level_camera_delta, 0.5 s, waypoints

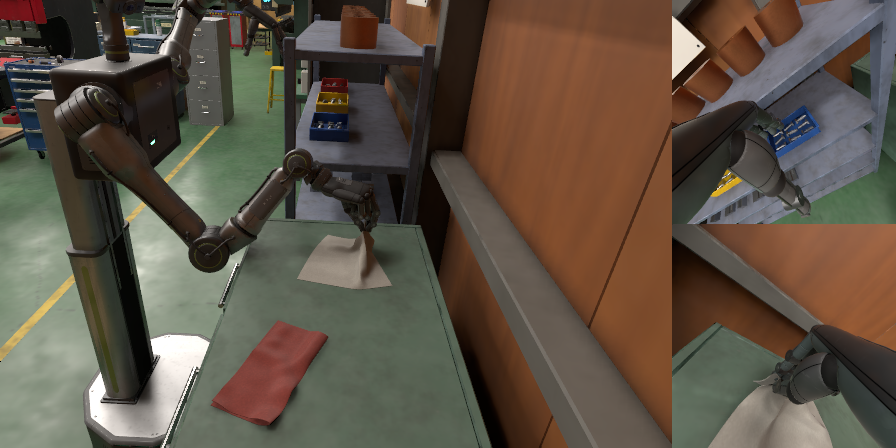R 107 551 1040, 36 93 -8, 91 -37 -18, 0, tips 19 44 149, 30 59 150, 10 61 150, -12 51 67, -26 50 60. L -248 210 1701, 0 100 0, -100 0 2, 114, tips 18 13 147, 25 -124 148, 5 -125 149, -15 -125 145, -33 -123 122. Camera 1707, 2 47 88, 100 -5 0

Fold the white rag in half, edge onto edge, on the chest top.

R474514520500495490500t503529489i495486494m496487493r500500500l501500500 L500500500500500500500t500500500m500500500
